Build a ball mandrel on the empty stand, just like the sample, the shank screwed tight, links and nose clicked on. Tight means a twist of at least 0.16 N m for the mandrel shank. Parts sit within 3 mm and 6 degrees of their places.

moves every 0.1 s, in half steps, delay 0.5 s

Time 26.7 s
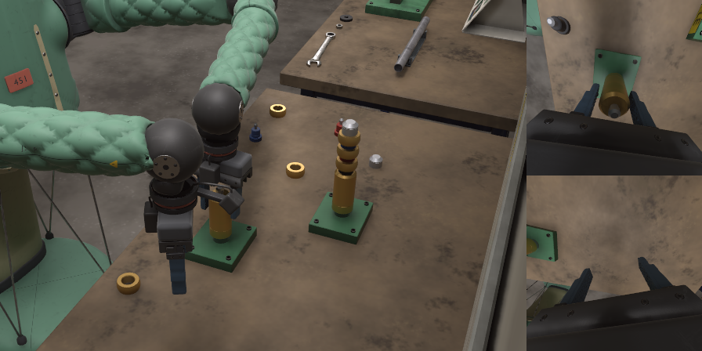C534 R470687459500600500507500400082e343628480 L482705521500600500597500476053e492646648

L500496504498386501500
L499494503500384500500e484482484
L497496504500392500460
L499494503500420500460
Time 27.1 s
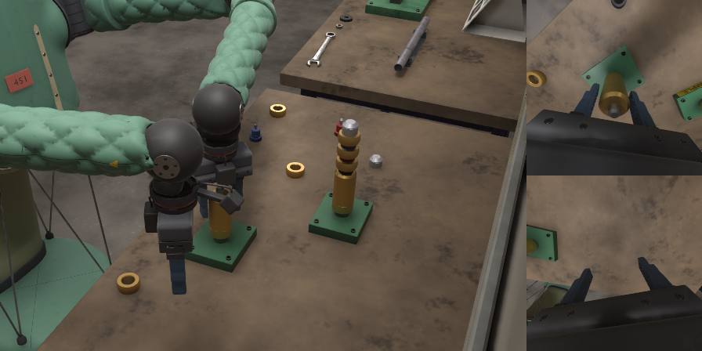C534 R470687459500600500507500400082e343628480 L482705521501600500583499555053e491641648

L499498503500456500460e491502484
L499498503500490500460
L499498503500520500490
L499498503500562500490
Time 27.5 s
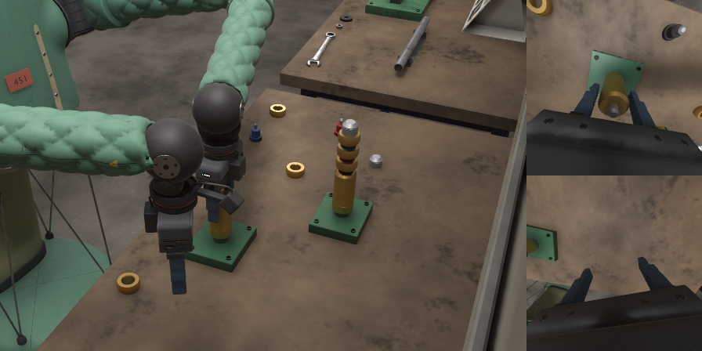C534 R470687459500600500507500400082e343628480 L482705521500600501516499599053e489635648

L499498503500596500490e507538487
L500498504500614500500
L499498503500614500500e507540487
L500498504500618500500
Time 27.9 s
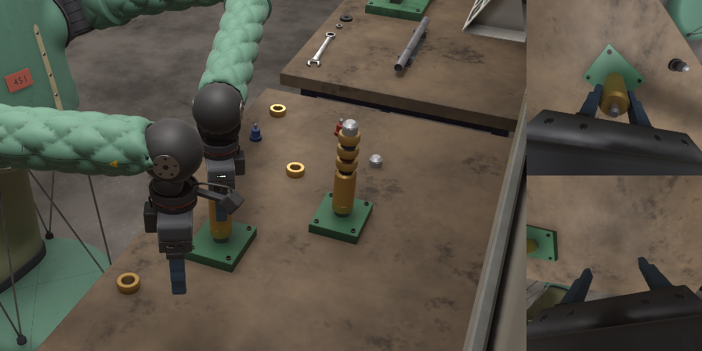C534 R470687459500600500507500400082e343628480 L482705521500600500491500600043e488634648

L499498503500616500500e506542485
L500498504500618500500
L500498504500616500500e504536486
L500496504500616500500
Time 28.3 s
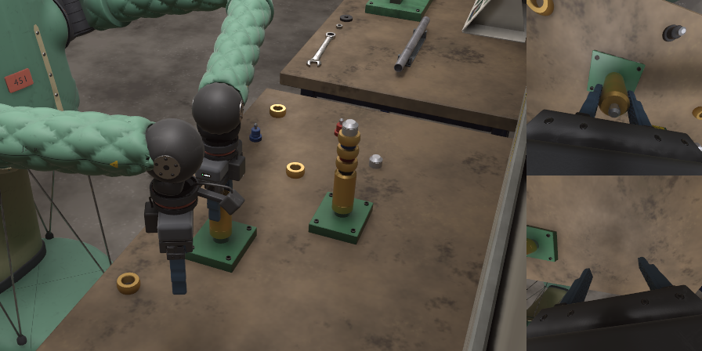C534 R470687459500600500507500400082e343629480 L482705521500600500554500584043e490639648

L500496504500614500500e502534483
L500496504500614500500
L500496504500614500500e499530482
L500496504500616500500
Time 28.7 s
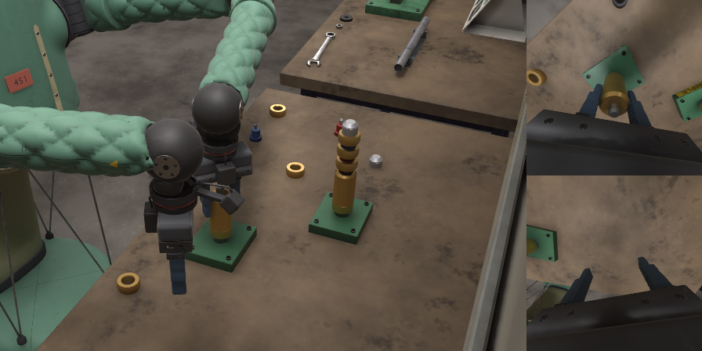C534 R470687459500600500507500400082e343628480 L482705521500600500599500517043e492645648

L500496504500618500500e498528485
L500496504500616500500
L500496504500614500500e498528485
L500496504500614500500
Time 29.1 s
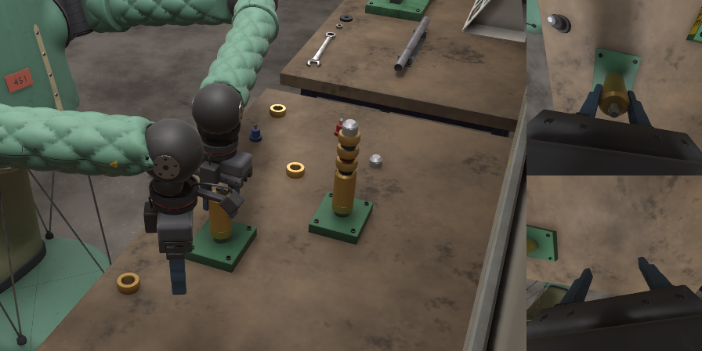C534 R470687459500600500507500400082e343628480 L482705521500600500580500441043e494649648

L500496504500616500500e496524481
L500496504500614500500
L500496504500616500500e497522486
L500496504500616500500
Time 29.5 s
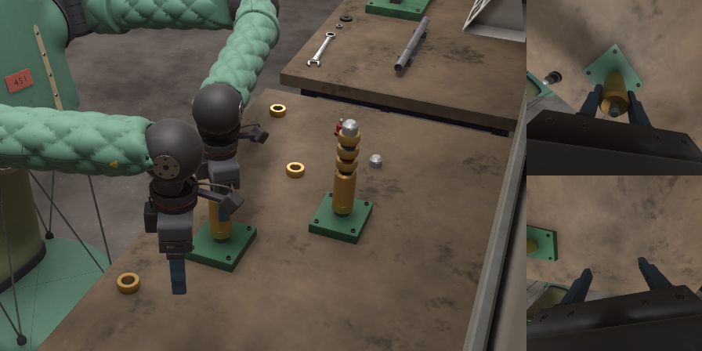C534 R470687459500600500507500400082e343628480 L482705521500600500510500401043e494653648

L500496504500608500500e496520484
L500496504500572500500
L500496504500528500500
hold
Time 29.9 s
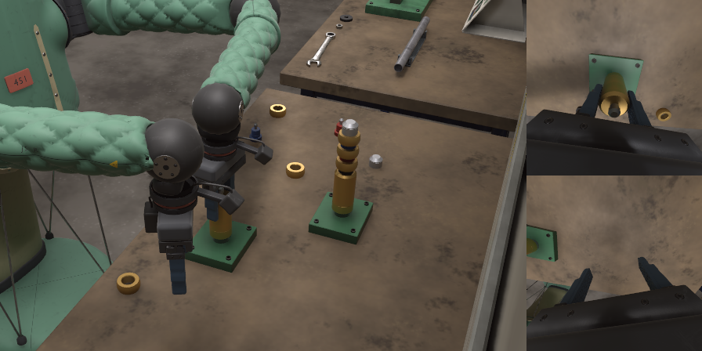C534 R470687459500600500507500400082e343628480 L482705521500600500434500425043e495657648

hold
L500496504500500500510
hold
hold
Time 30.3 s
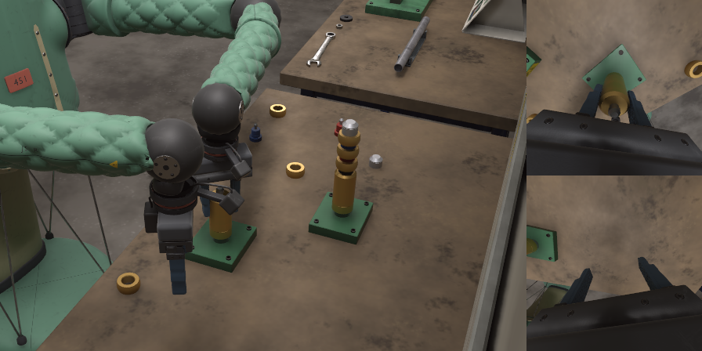C534 R470687459500600500507500400082e343628480 L482705521500600500403500476043e495658647

hold
L498496501500492500500
L498496501500454500500
L498496501500412500500e492500486
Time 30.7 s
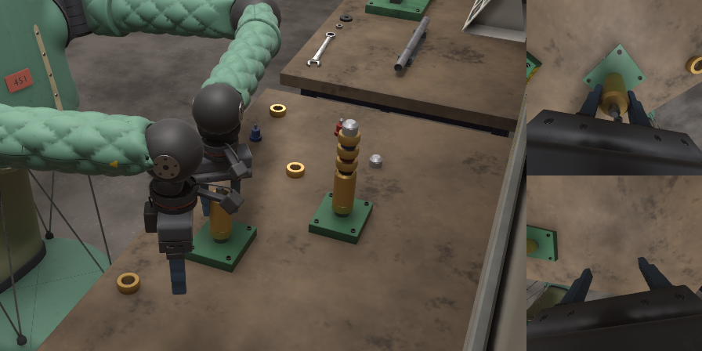C534 R470687459500600500507500400082e343628480 L482705521500600500403500477053e495658648

L497496504500388500500
L497496504500386500500e492494486
L499496503500384500500
L499496503500384500500e491492484
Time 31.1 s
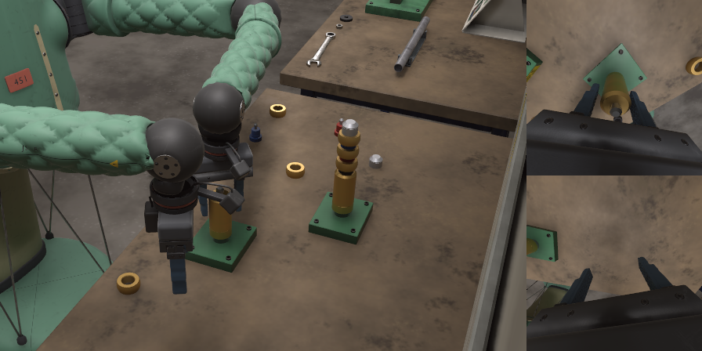C534 R470687459500600500507500400082e343628480 L482705521500600500406500466053e495658647

L499498503500384500500
L499496503499384498500e491490489
L499498503500384500500
L499494503500384500500e490492487
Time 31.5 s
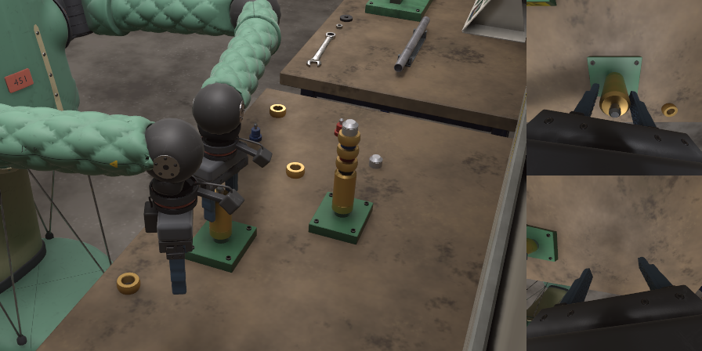C534 R470687459500600500507500400082e343628480 L482705521500600500459500409053e495655648

L499496503500386500500
L499496503500384500500e490490487
L497498504500382500500
L499494503500384500500e489488484
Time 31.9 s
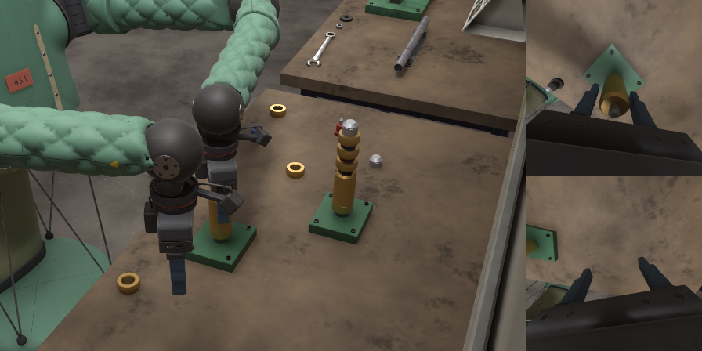C534 R470687459500600500507500400082e343628480 L482705521500600500540500408053e494651648

L499496503500386500500
L499496503500384500500e488488486
L500498504500386500500
L499494503499382498500e488486486
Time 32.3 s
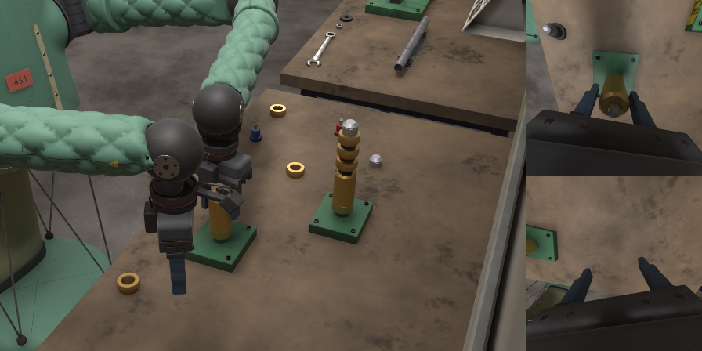C534 R470687459500600500507500400082e343628480 L482705521500600500594500467053e493647648

L499496503499386498500e488486486
L497496504498384501500
L499498503498386501500e487488484
L499498503500390500460
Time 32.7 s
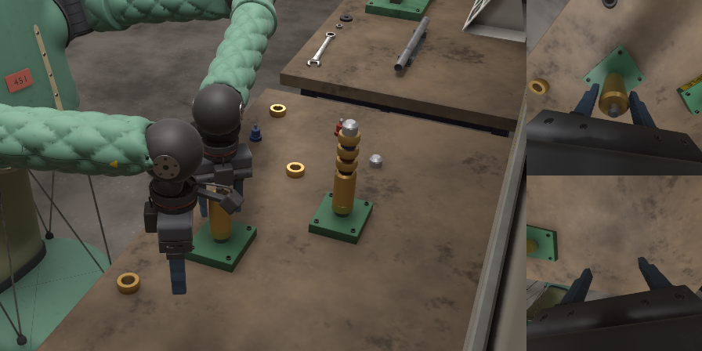C534 R470687459500600500507500400082e343629480 L482705521500600501589500546053e491643648

L499494503500420500460
L497496504500456500460
L499496503500490500490e494508485
L499496503500520500490e497514486
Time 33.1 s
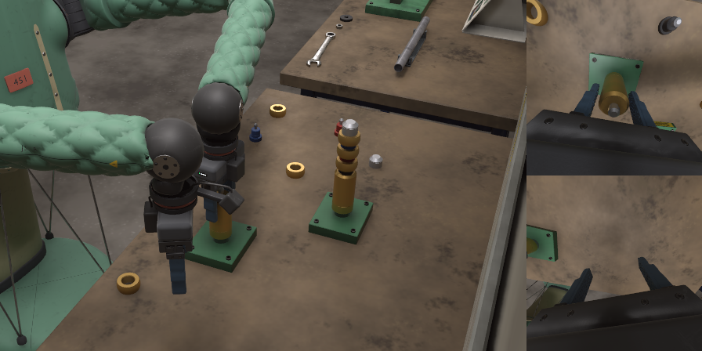C534 R470687459500600500507500400082e343628480 L482705521500600500527500596053e490637648

L499496503500562500490
L499496503500596500500e508542486
L499496503500612500500
L499496503500616500500e507544484
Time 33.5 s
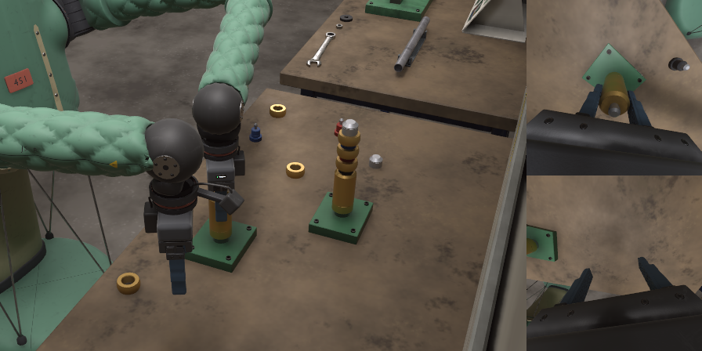C534 R470687459500600500507500400082e343628480 L482705521500600500489500599043e488634648

L500496504500614500500e506538485
L498496505500616500500
L500496504500616500500e504538486
L500496504500614500500
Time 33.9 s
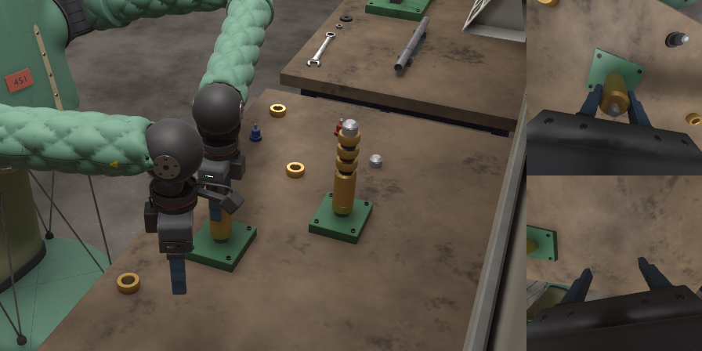C534 R470687459500600500507500400082e343628480 L482705521500600500546500589043e490639648

L500496504500614500500e502536483
L500496504500616500500
L500496504500614500500e500530484
L500496504500616500500
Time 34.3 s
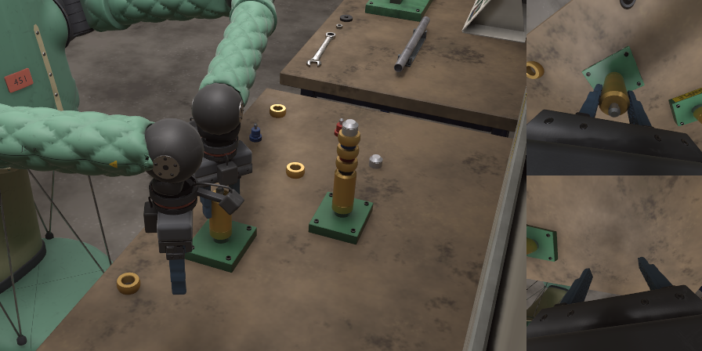C534 R470687459500600500507500400082e343628480 L482705521500600500596500527043e492644648

L500496504500616500500e499532482
L500496504500614500500
L500494504500614500500e497526483
L500494504500614500500
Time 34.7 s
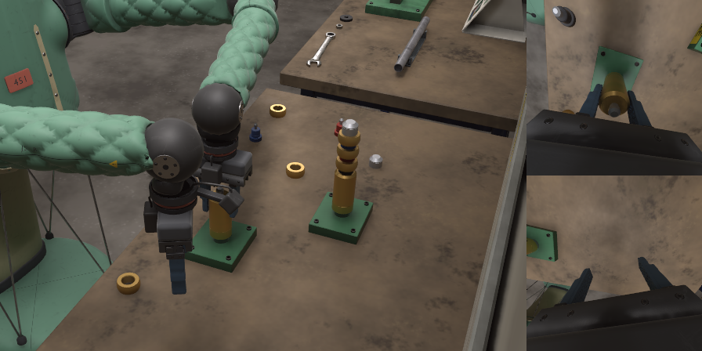C534 R470687459500600500507500400082e343628480 L482705521500600500586500448043e493649648

L500494504500614500500e496524481
L500494504500618500500
L500494504500616500500e497522486
L500494504500616500500
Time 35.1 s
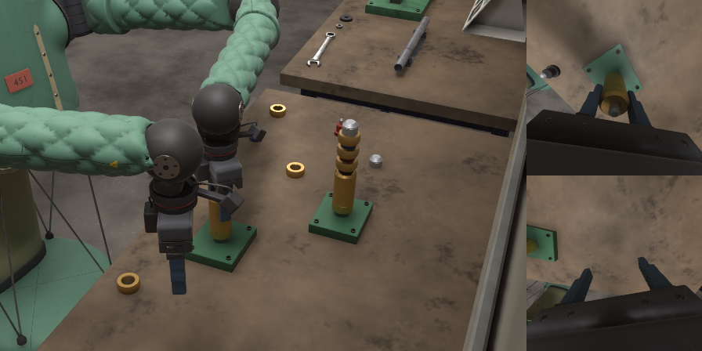C534 R470687459500600500507500400082e343628480 L482705521500600500520500402043e494653648

L500494504500616500500e496520484
L500494504500610500500
L499494503500572500500
hold
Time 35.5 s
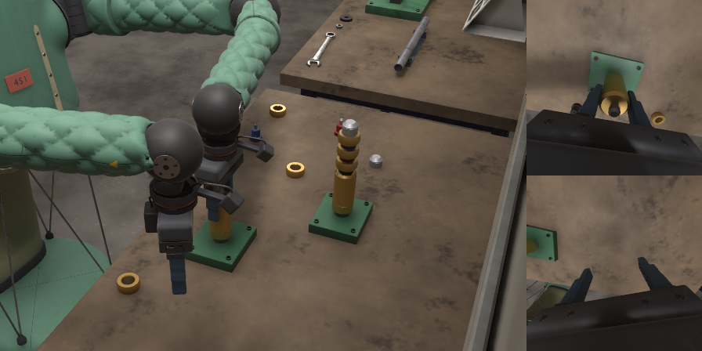C534 R470687459500600500507500400082e343628480 L482705521500600500443500418043e495656648

L499494503500506500500
hold
L500494504500502500514
hold
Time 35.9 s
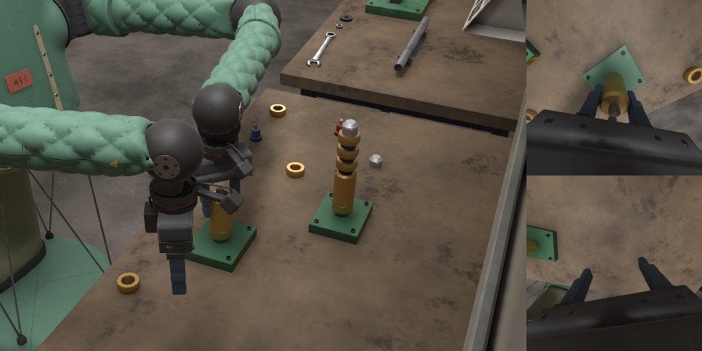C534 R470687459500600500507500400082e343628480 L482705521500600500403500474043e495659647

hold
hold
hold
hold
hold
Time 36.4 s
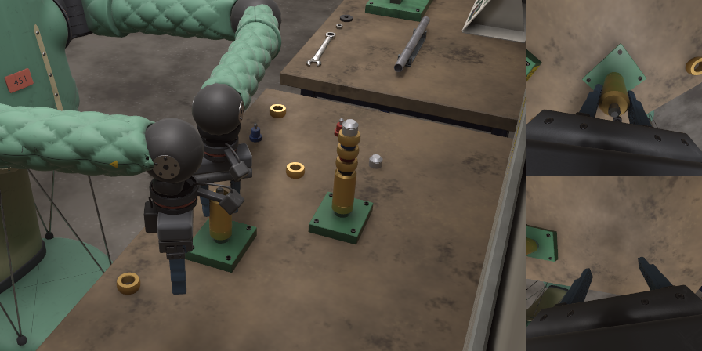C534 R470687459500600500507500400082e343628480 L482705521500600500403500476057e495659647

R489496488 L499472503
R478496469 L497442504e488476486
R464496447 L494412510e487462489
R459494438 L485410522500498500495e492464502
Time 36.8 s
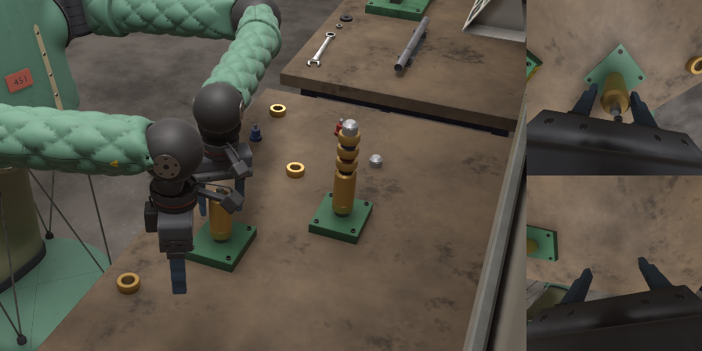C534 R470687459500600500507500400082e343628480 L482705521500600500403500477057e495659647

R463494445 L471458551500492500500e510488526
R475496464498500501500 L457522574500488500496e526518547
R489496485 L451562589500486500500e535538558
R498496497 L450566592500486500497e532540558
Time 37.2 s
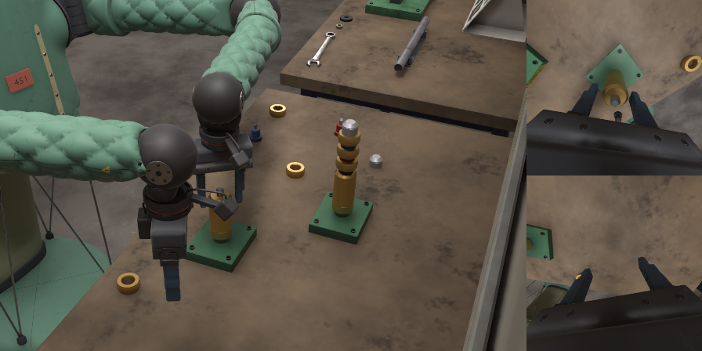C534 R466687453500600500507500400082e340630479 L482696522500600500403500477057e494653647

L447566589500488500500e528540555
L448564584501488502500e524542546
L456552568501490502500e519534538
L471536551501492502500
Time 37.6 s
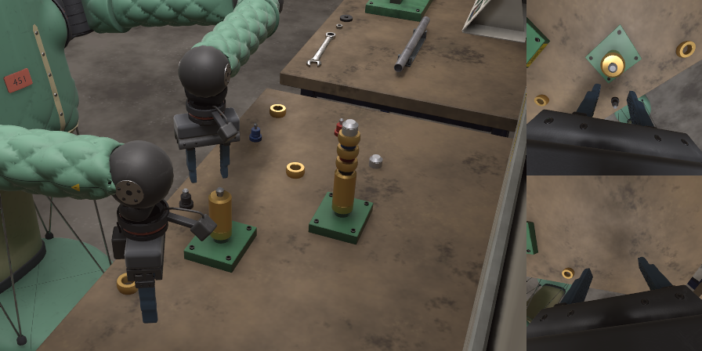C534 R461687444500600500507500400082e337631478 L474695534501600500405500470048e499652658

L485518527
L493508513501498502497
hold
L499496503500500500500
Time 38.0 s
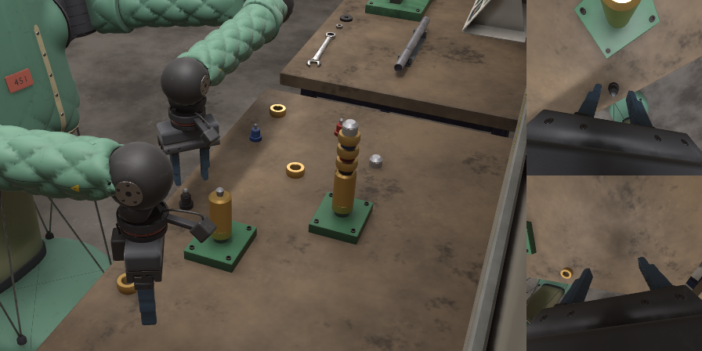C534 R460687444500600500507500400082e337631478 L464708550501600500407500462045e504658670

hold
hold
hold
hold
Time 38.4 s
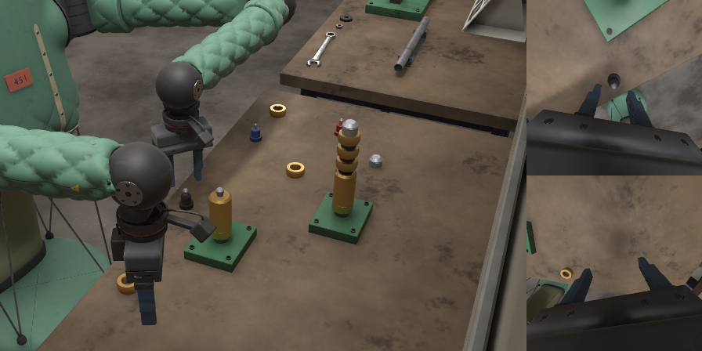C534 R461687444500600500507500400082e337631478 L462711553500600500408500460042e505659672

L499512503
L499528503
L499542503
L501544502
L499540503e501526493
L499532503500500500460
